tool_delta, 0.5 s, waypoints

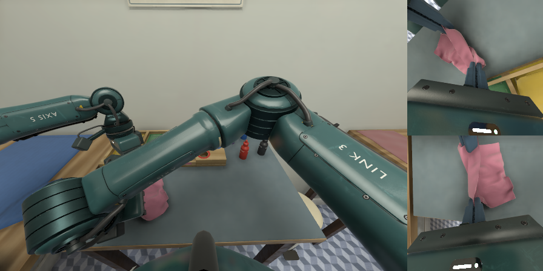R -186 355 156, -14 91 40, 95 0 31, 2. L -207 332 263, 10 97 -22, -73 22 65, 2. Base. Head 0 37. Camera 399, 0 60 80, 100 0 0

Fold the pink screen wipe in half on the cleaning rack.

R512485492504501491498 L517514489512491491499 B500500500
